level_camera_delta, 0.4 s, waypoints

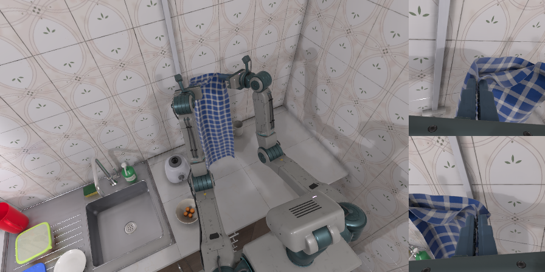R 31 682 902, -71 30 63, 69 13 71, 3. L -110 684 842, 7 37 93, 98 -19 0, 2. Camera 2236, -6 77 63, 100 8 0

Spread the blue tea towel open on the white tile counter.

R496502521500501500499 L487501519500498501502
